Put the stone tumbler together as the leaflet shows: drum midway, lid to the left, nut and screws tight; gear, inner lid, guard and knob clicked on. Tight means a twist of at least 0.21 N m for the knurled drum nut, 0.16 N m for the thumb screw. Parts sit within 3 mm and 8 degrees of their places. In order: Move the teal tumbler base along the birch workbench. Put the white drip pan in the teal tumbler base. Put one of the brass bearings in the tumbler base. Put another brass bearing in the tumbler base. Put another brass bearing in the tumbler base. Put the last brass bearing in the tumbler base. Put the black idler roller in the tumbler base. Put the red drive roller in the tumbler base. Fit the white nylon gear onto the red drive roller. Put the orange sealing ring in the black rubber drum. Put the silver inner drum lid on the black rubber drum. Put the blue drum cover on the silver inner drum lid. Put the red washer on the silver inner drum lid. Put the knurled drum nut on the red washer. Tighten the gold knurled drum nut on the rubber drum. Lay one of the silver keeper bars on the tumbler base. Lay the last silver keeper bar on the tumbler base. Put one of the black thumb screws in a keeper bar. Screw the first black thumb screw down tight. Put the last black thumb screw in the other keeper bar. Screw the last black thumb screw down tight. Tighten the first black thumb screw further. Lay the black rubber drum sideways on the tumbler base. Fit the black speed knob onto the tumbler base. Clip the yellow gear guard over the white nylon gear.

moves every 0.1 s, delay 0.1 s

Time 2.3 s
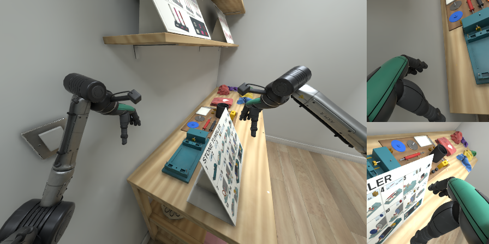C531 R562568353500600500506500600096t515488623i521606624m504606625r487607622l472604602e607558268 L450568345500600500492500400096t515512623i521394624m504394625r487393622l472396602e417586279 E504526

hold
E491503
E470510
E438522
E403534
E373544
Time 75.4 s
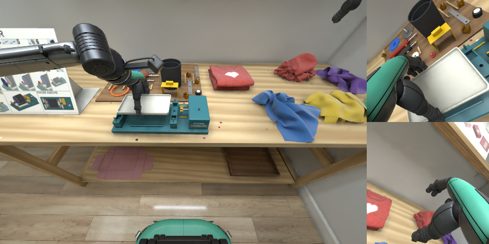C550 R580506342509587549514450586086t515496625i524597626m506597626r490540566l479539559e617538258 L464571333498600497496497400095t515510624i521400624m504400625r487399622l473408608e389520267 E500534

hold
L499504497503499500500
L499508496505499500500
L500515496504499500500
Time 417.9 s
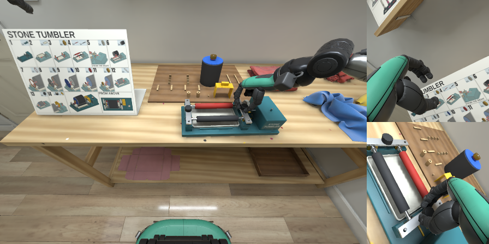C550 R551574330500600500457500590012t517533623i523554623m508565628r490543556l478542551e622529249 L416506344491587548515549414038t515480625i524427625m506427625r490460566l479461559e375516240 E500534

R507502502500559499500m497486494
R510502502499561498500i500499500
R512502501498562498500t500503499i500498499m497486494e472493544
R512502499498563498500t500503499i500497499m497490496e466493545
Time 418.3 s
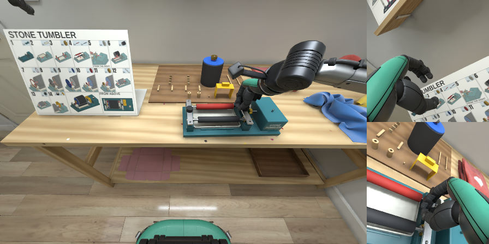C550 R550574331499600501524500597000t516542621i523553624m509560626r490543556l478542551e618527259 L416507344491587548515549414038t515480625i524427625m506427625r490460566l479461559e376516240 E500534

R506503495498562498500e462491543
R503503493497561498500e459479537
R501503491497556498500e461471528
R500502490497546499500e467473519
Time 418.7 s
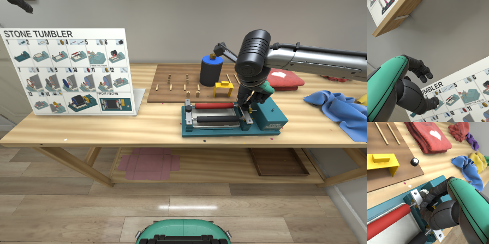C550 R552573332500600502593500537000t520543621i524554624m508563627r490543556l478542551e599518277 L416506343491587548515549414038t515480625i524427625m506427625r490460566l479461559e375515240 E500534

R498501490497527500500t496500500i499498499r499500500e478480510
R496501491497501500500t494493502i500503500m499493497r500500503l500499501e494486500
R495502491497476500500t493485503i501511501m499502498r500498508l501498505e510491490
R496502492498457500500t493481504i501513501m499505498r500498506l501498508e523494480
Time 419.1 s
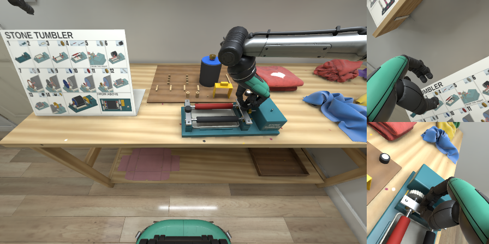C550 R552574332501600501600499509001t522543621i524556624m507564627r490542557l478542551e594512278 L416506344491587548514549414038t515480625i524427625m506427625r490460566l479461559e375515240 E500534

R497501493498446500500t491480504i500511501m499504499r500499503
R499501495499441500500i499507501m499502499r500500502l500499504
R500501498499439500500t499497500i499505500r500500502e540511459
R500501500499439501500t500501500m500499499r500500502
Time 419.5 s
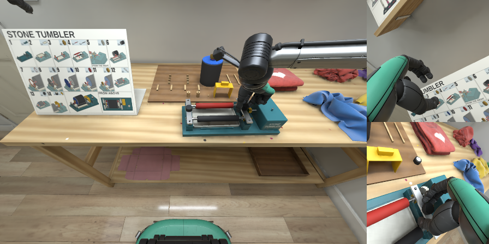C550 R552574331501600500564499577033t514522625i523569625m506571625r490541564l479539559e610513265 L416506344491587548515549414038t515480625i524427625m506427625r490460566l479461559e375516241 E500534

R499501500499441501500i500502500m500499500r500500502
R500501499500443501500
R500501499501445500500i501500501e519516470
R501501500501448501500i501498500
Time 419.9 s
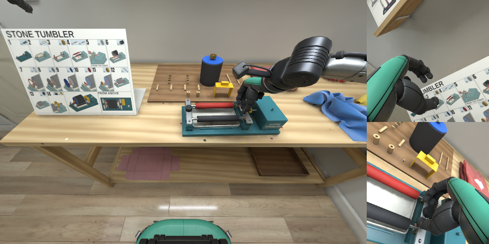C550 R551574330501600499488501599032t515524625i523572625m506570625r490540566l479539560e621520250 L416506343491587548515549414038t515480625i524427625m506427625r490460566l479461559e375515240 E500534

R502501500500451501500
R502501501500452501500i500498500
R501501501500452501500t499500499
R501500501500453501500t499504500i500497500m500497500
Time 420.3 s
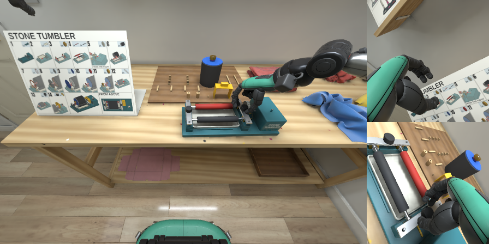C550 R552575331501600500434501575030t516525625i524570625m506570625r490540566l479539560e622523248 L416507344491587548515549414038t515480625i524427625m506427625r490460566l479461559e375516240 E500534

R501500501500459501500t499500500i500494500m500495500
R500499502500471501500
R499500501500494501500i500494500m500495500
R499500500499517501500i500494500m500495500
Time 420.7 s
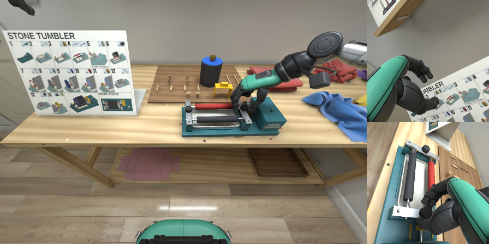C550 R552575331501600500404501529027t517523625i524564626m506565625r490540566l479539560e619524255 L416507344491587548515549414038t515480625i524427625m506427625r490460566l479461559e375516240 E500534

R500499499499535500500i500494500m500495500e509496482
R499499499500544500500i500494500m500495500
R499499499500547500500i500494500m500495500
R500500500500547500500i500494500m500499499
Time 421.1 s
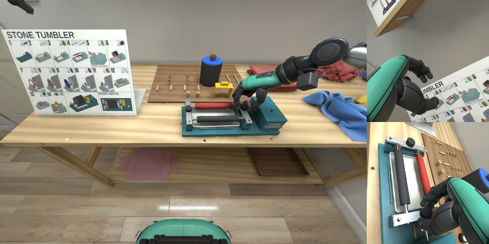C550 R552574330501600500428501570022t514522625i524556626m506562627r490540566l479539560e622523248 L416506344491587548515549414038t515480625i524427625m506427625r490460566l479461559e375515240 E500534

R501501500500549500500t503507499i499498499m499495497
R503501501500551499500t502511498i499497498m499491496r500500498l500501498
R504501502500554499500t502516496i498495497m498486495r500500497l501500497
R507502502499558499500t501513497r500500497l501501497
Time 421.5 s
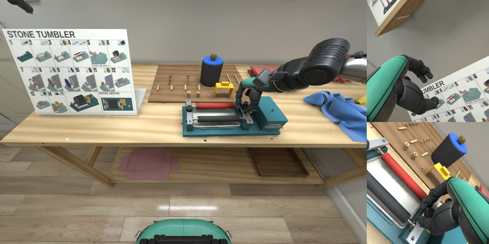C550 R550574330500600500487500599013t516531623i523551624m509566628r490541565l478539559e620520253 L416506344491587548515549414038t515480625i524427625m506427625r490460566l479461559e375515240 E500534

R509502501499561499500m497485494r500500497l501501497
R511502499499562498500t500504499i500497499m497488495r500500497e465482544
R506503496498561498500t500504499r500500497l500500498e459481544
R504503494498561498500r500500497l500500498e457486540
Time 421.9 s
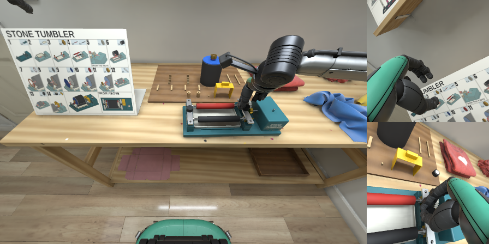C550 R551574332499600501555500583002t517539622i523549623m508563626r490541561l479540555e611516264 L416506344491587548515549414038t515480625i524427625m506427625r490460566l479461559e375515240 E500534

R501503492497560499500t498503499l500500498e456484533 Le500500500
R500503491497550499500r500501497l500501498e461478522
R498502491497537500500e468479514
R497502491497512500500t497499500i499501500m498489496r500500501l501500500e486488504
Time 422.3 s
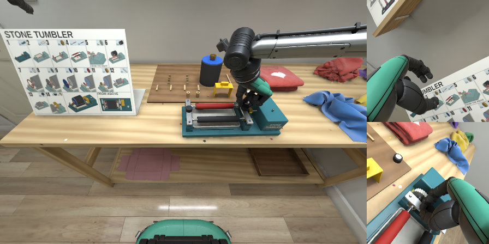C550 R552574332501600502599499514003t519540621i524550624m508565627r490541557l479541552e592506278 L416507344491587548514549414038t515480625i524427625m506427625r490460566l479461559e375516240 E500534

R496502491497487500500t496491502i501510501m499497497r500500504l500500503e503494495
R495502491498463500500t495485503i501517501m499503498r500499508l500499503e520496484
R497502492498449500500t495485503i501516501m499503498l500499506e531498475
R498501495499442501500i499514500m498501498e540505467
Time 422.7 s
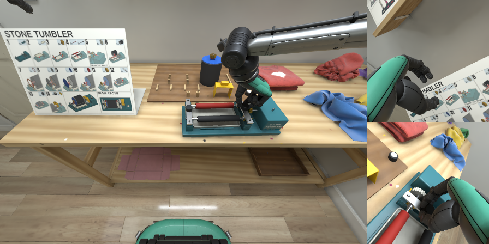C550 R552574331501600501596499528017t517532623i524559625m508569626r490541562l479540555e594504275 L416506344491587548515549414038t515480625i524427625m506427625r490460566l479461559e375515240 E500534

R499501498499440501500t499497500i499509500r500500502l500499503e543512462
R499501500499439500500i499506500
R499501499500440500500m500498500
R499501499500443500500i500501500e531524462
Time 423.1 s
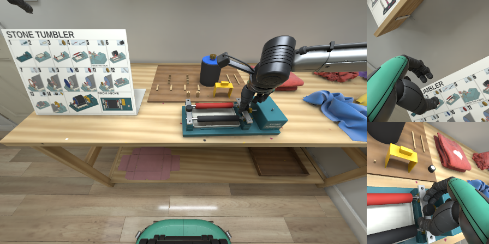C550 R552574331501600499544500590033t515524624i523573625m506570625r491540566l479539559e610508261 L416506344491587548514549414038t515480625i524427625m506427625r490460566l479461559e375516240 E500534

R500500499500446501500i501499501
R501500500500449501500t499502500i501502501
R503500501500452501500t497507499i500498500m500498500r500500499l500501499
R504500502500453501500t496513497i499495499m500495499r500500497l501500497
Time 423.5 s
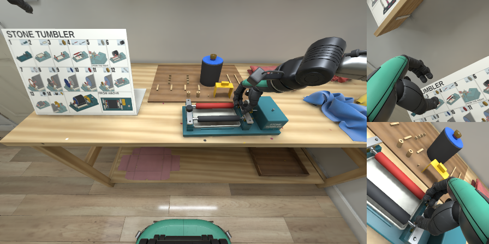C550 R551574330502600500462501593031t518525624i524575626m506569625r491540566l478539559e621518248 L416506344491587548515549414038t515480625i524427625m506427625r490460566l479461559e375516240 E500534

R502500501500453501500t500512497i499493499m500494499l501501497e501513506
R501500502500453501500t497495501i500497500m500503501r500500501l500500502
R501500503500456501500t495494501i501497500m500498501l500500503e493513519 Le500501501
R501499503500462501500i501497501m500497501
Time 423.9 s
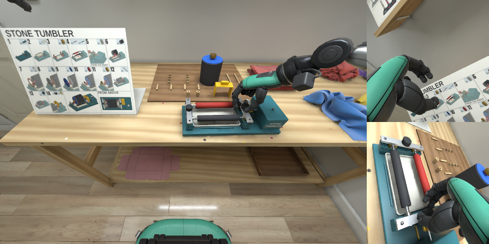C550 R552573330502600500414502551024t521528624i523569625m506566625r491540565l479539558e620522252 L416505343491587548515549414038t515480625i524427625m506427625r490460566l479461559e375515241 E500534

Rt495500500i500496500
R499500501500504501500i500495500m500495500
R499500501499526501500i500495500m500495500
R499500500499539501500i500495500m500495500
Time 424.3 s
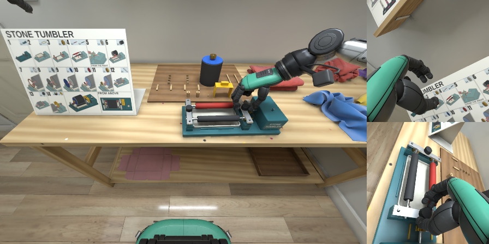C550 R552574330501600500405501532025t518523625i524564625m506561625r491540566l479539560e619524254 L416506343491587548514549414038t515480625i524427625m506427625r490460566l479461559e375516241 E500534

R499500500500545500500i500495500m500495500
R499500500500547500500i500495500m500498499e504495490
R500500500500548500500i500495500
R501501500500550500500i500495500
